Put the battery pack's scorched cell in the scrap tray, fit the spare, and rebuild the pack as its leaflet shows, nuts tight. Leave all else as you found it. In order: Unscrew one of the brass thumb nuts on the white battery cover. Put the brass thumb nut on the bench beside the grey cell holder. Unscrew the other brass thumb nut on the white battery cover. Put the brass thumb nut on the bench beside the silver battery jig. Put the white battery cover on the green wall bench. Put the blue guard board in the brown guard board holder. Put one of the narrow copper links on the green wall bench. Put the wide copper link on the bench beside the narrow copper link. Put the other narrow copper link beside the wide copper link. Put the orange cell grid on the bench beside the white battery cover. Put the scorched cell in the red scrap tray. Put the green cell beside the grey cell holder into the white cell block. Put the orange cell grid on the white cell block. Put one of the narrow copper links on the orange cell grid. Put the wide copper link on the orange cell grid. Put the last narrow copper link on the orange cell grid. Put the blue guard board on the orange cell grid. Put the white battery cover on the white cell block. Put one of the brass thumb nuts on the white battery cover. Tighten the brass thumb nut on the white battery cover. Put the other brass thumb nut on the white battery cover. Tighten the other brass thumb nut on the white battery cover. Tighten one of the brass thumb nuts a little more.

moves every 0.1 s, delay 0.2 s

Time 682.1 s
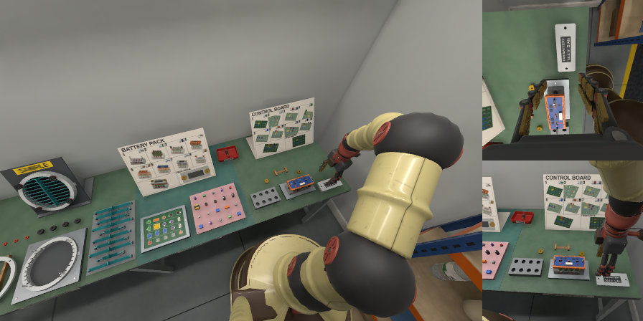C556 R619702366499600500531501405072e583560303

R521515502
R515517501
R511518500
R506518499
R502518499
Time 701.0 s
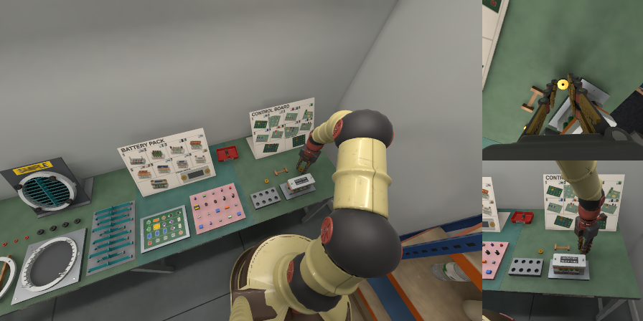C556 R592717387499600501580501440023e572570318

R501469489
R502470486
R503475483
R505481480
R506487477
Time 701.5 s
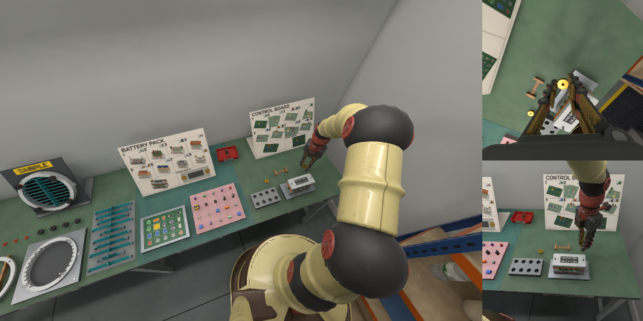C556 R593702382499600501580501440023e570560309

R507490476
R506493478
R506496480
R505499483
R504501485
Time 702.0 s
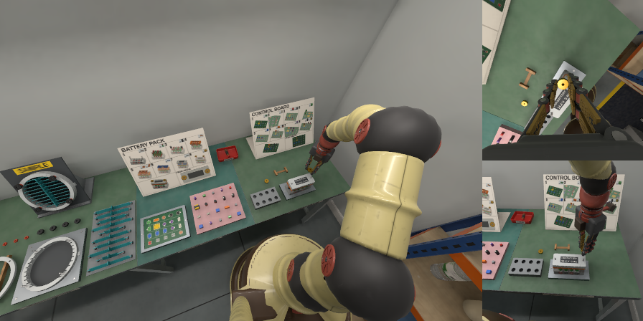C556 R596697372499600501580501440023e570556301

R502502489
R501503493
R500503496
R500503498
R499502499
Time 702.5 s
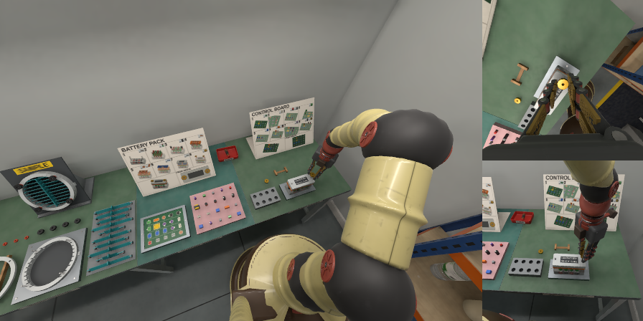C556 R598699367499600500580501440023e571555299

R499501499
hold
hold
hold
R500499499
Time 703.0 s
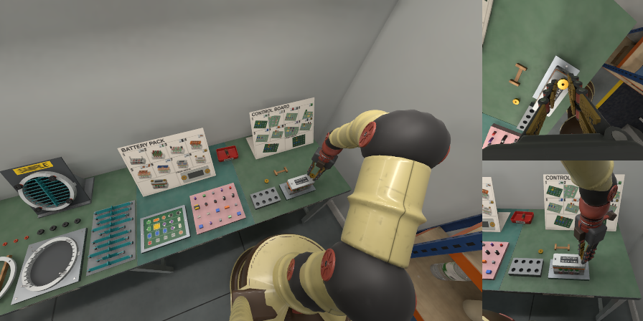C556 R598700366499600500580501440023e571556300

hold
R500500499
hold
R499500498
R499500498
R499501498
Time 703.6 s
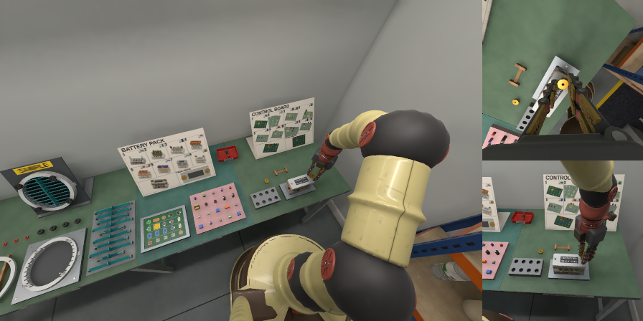C556 R598701366499600500580501440023e571556300

hold
R500500499
R500500499
R500501499
R499501499
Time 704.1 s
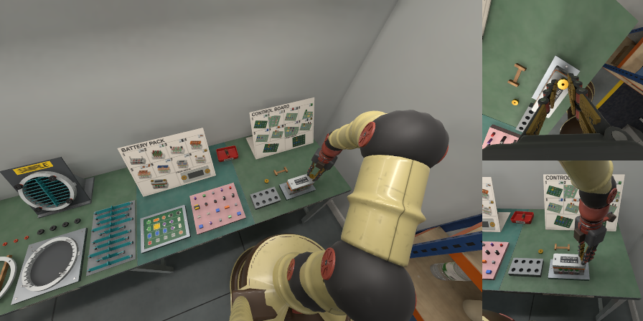C556 R598702366499600500580501440023e571557300

hold
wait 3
R499500499
R499500499500502500500
R499501499500512500500
R499501499501524500500
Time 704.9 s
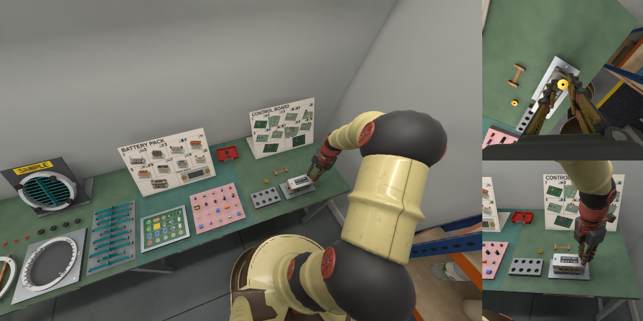C556 R598702366499600500579501439023e572557301

R499501499501538500500
R499501499500548500500
R499501499500553500500
R499501499500555500500
R499501499500555500500
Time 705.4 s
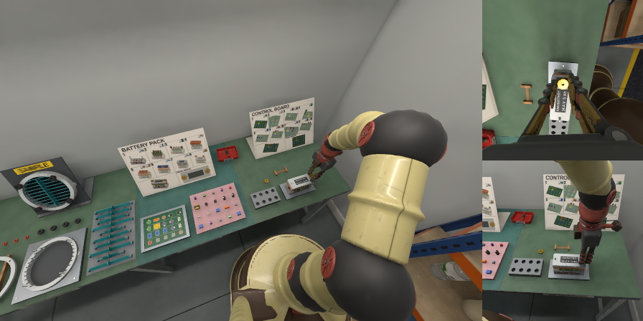C556 R598702367500600501525501403023e572557301

R499500499500555500500
R499500499500555500500
R499500499500555500500
R499500499500554500500
R499500499500554500500
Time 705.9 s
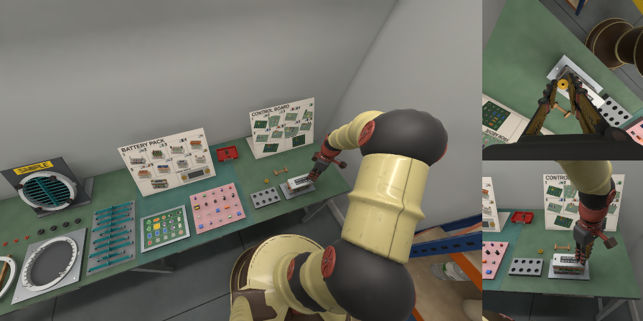C556 R598702368501600500435501424023e571556301

R499500498500555500500
R499500498501555500500
R499500498501555500500
R499500498500555500500
R498500498500555501500
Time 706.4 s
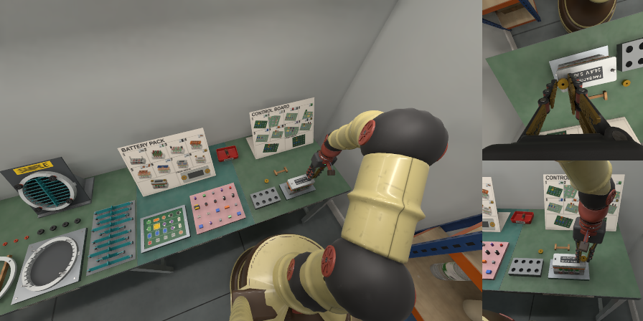C556 R598702368501600500400501508023e572556301

R498500498500555500500
R498500498500555500500
R498500498500554500500
R498500498501554500500
R498500498500555500500
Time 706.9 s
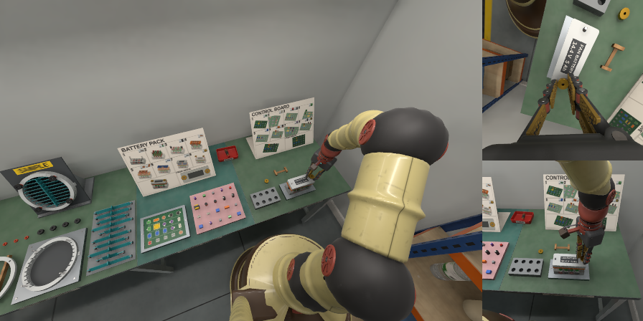C556 R599703367500600499449501586023e572556301

R499500498500555500500
R499500499500555501500
R499500499501555500500
R499500499500555500500
R499500499500555500500
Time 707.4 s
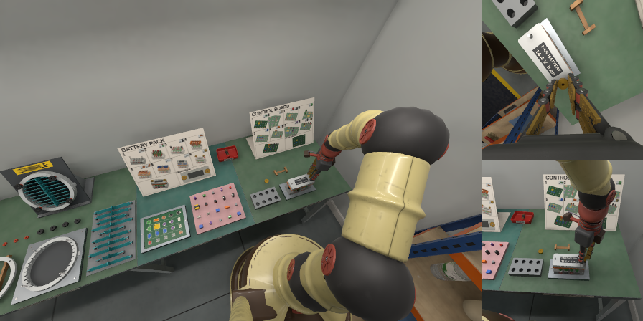C556 R599703367499600499540501592023e572556301

R499500499500555500500
R499500499500555500500
R499500499500553500500
R499500499500545500500
R500500499500535500500
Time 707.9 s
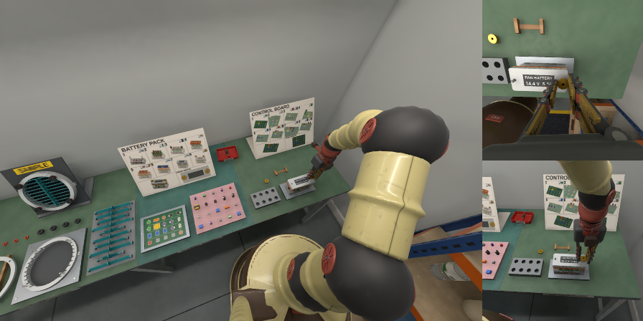C556 R599703366499600500598501521023e572556302

R499500499500521500500
hold
R499500498500502500500
hold
hold
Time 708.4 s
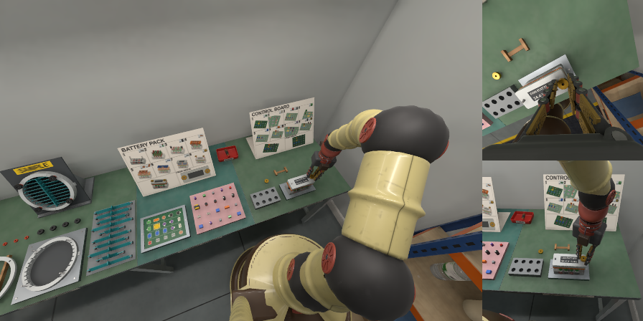C556 R598703366499600500599501488023e572556302

R499500498500500500515
R499500498500500500512
hold
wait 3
R500498500
hold
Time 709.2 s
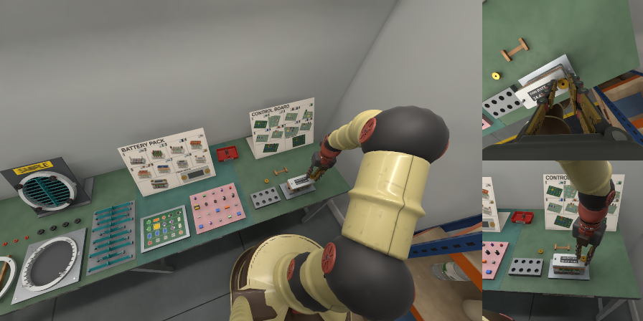C556 R598703366499600500599501488034e572556302

R500498499500494500500
R499498499500483500500
R499498499500469500500
R499499499500456500500
R499499498500449500500
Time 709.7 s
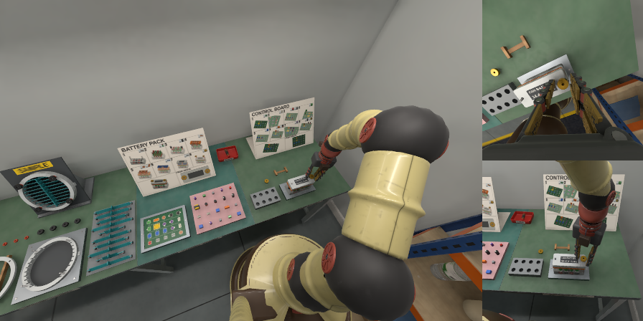C556 R599703366499600500600501503035e572556302

R499499498501446500500
R499498498501446500500
R500499498500446500500
R500499499500446500500
R500499499500446500500
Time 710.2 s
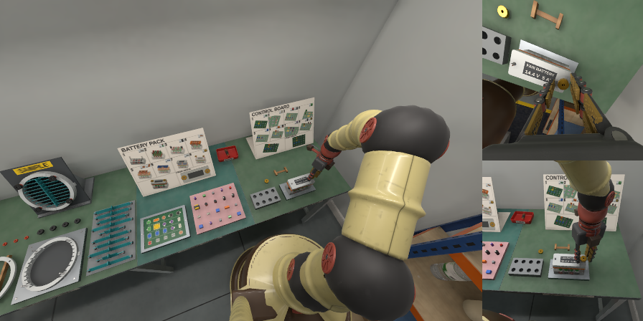C556 R599703366499600500560500580035e572555302

R500498499500446500500
R500498499500446500500
R500498499500446500500
R500498499500446500500
R500498499500446500500
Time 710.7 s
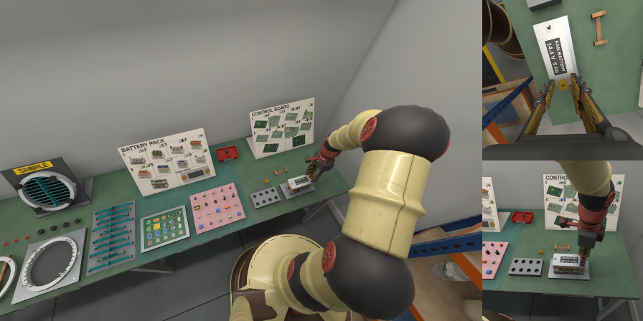C556 R599703367500600499469501595035e572555302

R500498499500446500500
R500498499500446500500
R500498500500446500500
R501498500500446500500
R501498500500446500500
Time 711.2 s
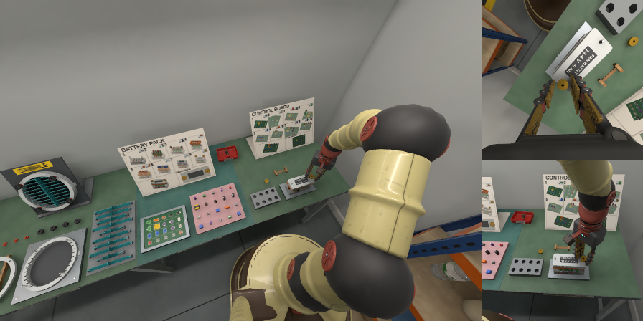C556 R598703367500600499405501530035e572555303

R500499499501446500500
R499499499501446500500
R499499499500446500500
R499498500500446499500
R499499499500446500500
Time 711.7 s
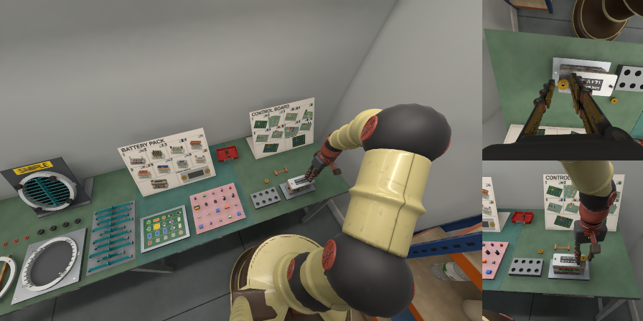C556 R598703367500600500420500440035e573555303

R499499499500446500500
R499498499500446500500
R499498500501446500500
R499498499500446500500
R499498499500446500500
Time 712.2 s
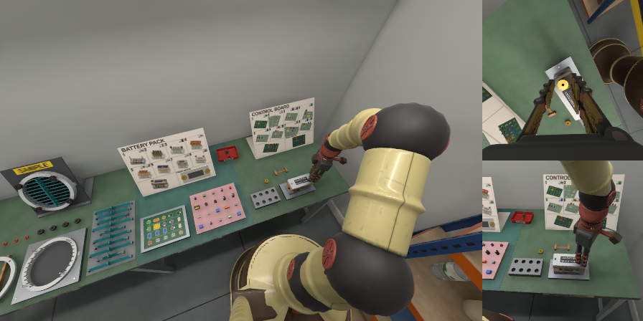C556 R598703367500600500503500400035e572555303

R499498499500451500500
R499499499500460500500
R499499499500473500500
R499498499500486500500
hold
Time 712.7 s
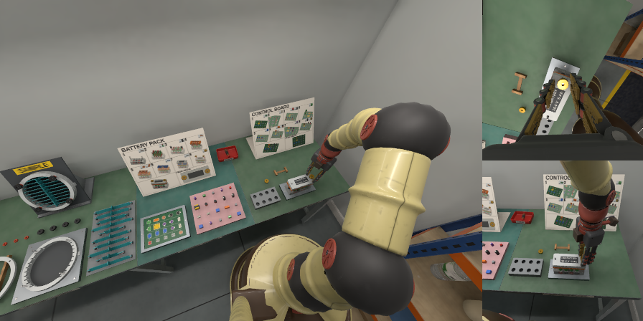C556 R598703366500600500575500434035e572555303

hold
hold
R500499499501500500480
hold
hold
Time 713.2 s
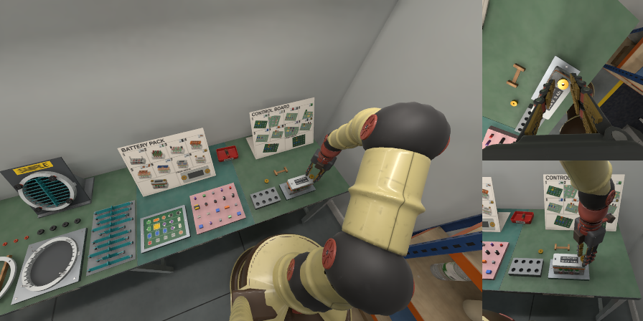C556 R598703366500600501580501440035e572555303

hold
R499498499
hold
hold
hold
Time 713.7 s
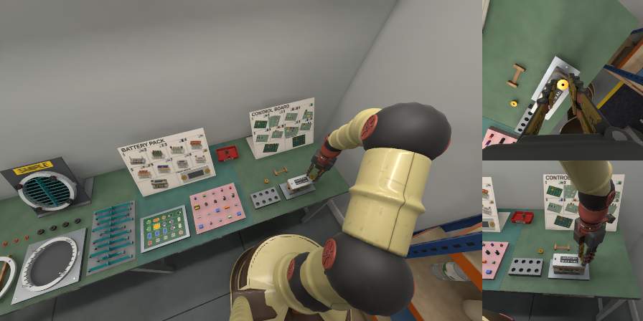C556 R598703366500600501580501440025e572555303

hold
hold
R500498499500500500490
hold
hold
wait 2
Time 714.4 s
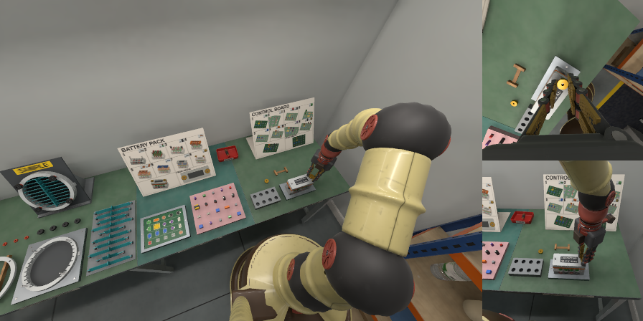C556 R598703366500600501580501440023e573555303

hold
hold
R500498499500512500500
R500498499500525500500
R500498499500539500500
R501498499500548500500
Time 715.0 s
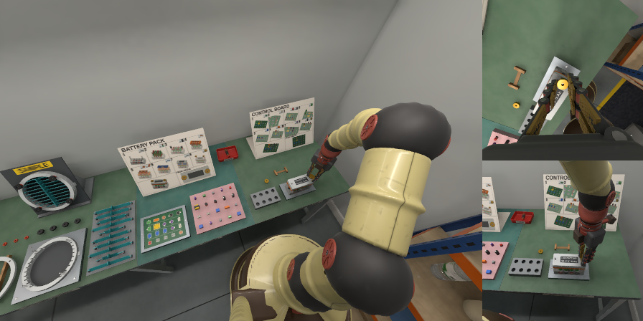C556 R598703366500600501569501428023e573555303

R501498499500553500500
R500498499500554500500
R499499499500554500500
R499499499500554500500
R500499498500554500500
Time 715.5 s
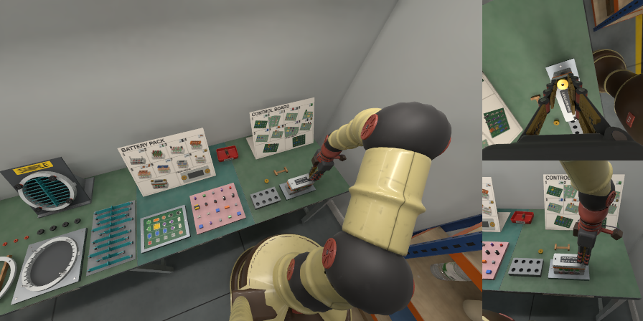C556 R598703367501600501487501401023e573555303

R500499498500554500500
R499499498500554500500
R499498498500554500500
R499498497500555500500
R499498497500555500500
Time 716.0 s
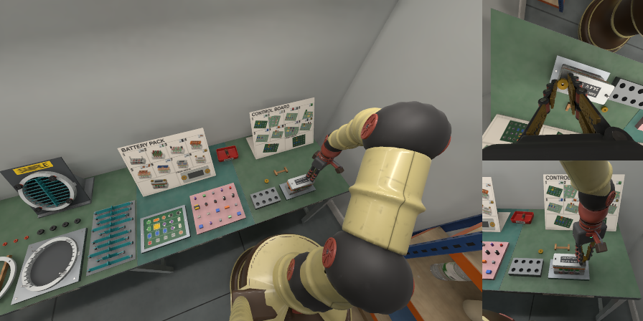C556 R598703367501600500412501453023e573555303

R499498498500554500500
R499498498500554500500
R499499498500554500500
R499499498500554500500
R498499498500554500500
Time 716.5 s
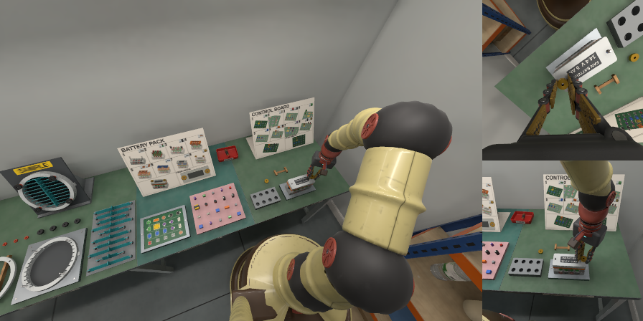C556 R599703367501600499411501545023e573554303

R498499498500554500500
R498499498500554500500
R498498498500554500500
R498499498500555500500
R498499498500555500500
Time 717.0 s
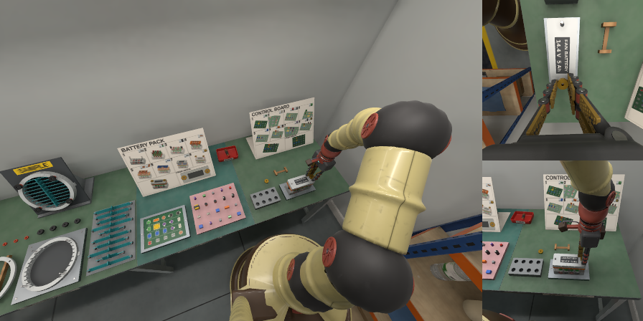C556 R599703367500600499484501599023e572554303

R498499498500554500500
R498498499500554500500
R499498499500554500500
R499498499500554500500
R499498499500554500500
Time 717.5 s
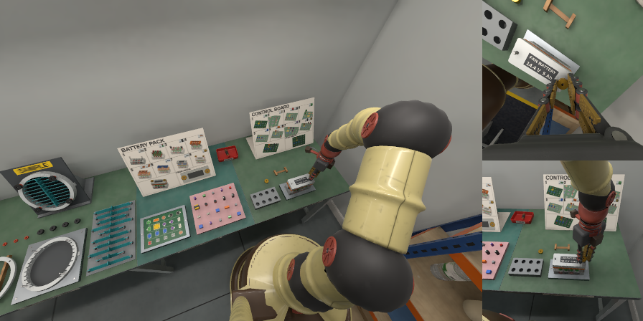C556 R599703366499600499572501570023e573554303

R499498499500553500500
R499498499500545500500
R499498499500534500500
R499498499500520500500
hold
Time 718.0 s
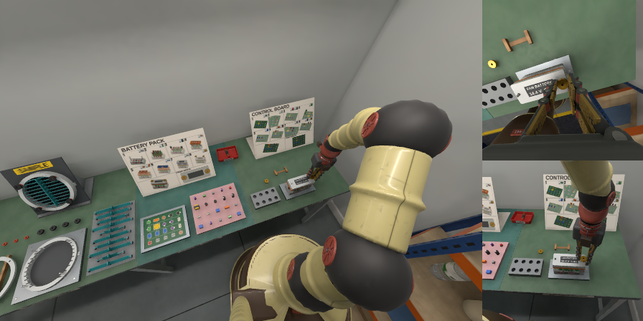C556 R599703366499600500600501495023e573554304

R500498500500502500500
hold
hold
R500498499500500500515
R499498499500500500512
hold
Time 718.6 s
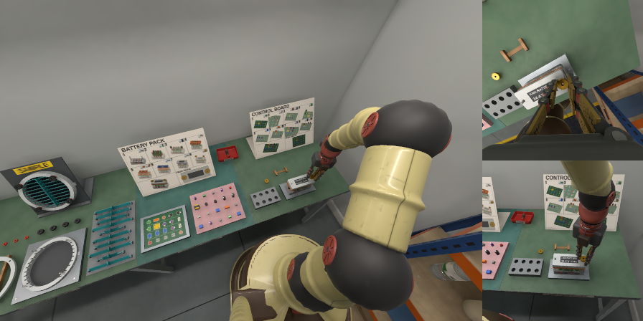C556 R599703366499600500599501487023e573554304

hold
hold
hold
R500499499
R500499499
R500499499500498500500
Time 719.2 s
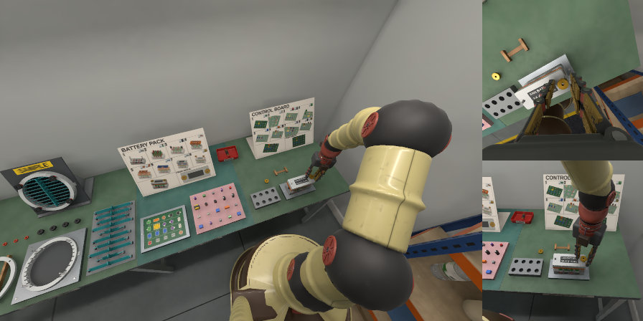C556 R599703366499600500599501487035e573554304

R499498499501488500500
R499498499501476500500
R499498499500462500500
R499498499500452499500
R499499499500447500500
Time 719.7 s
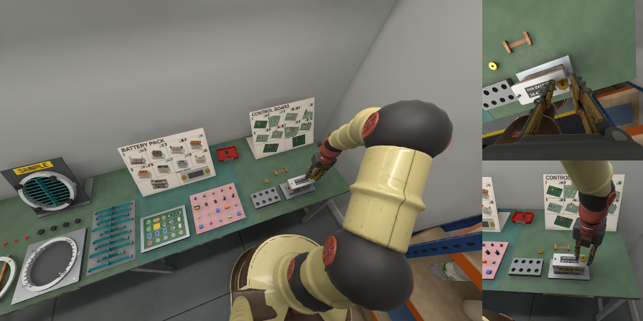C556 R599703366499600500598501518035e573554304

R498499499500446500500
R499498499500446500500
R499498498500446500500
R500498498500446500500
R500499498500446500500
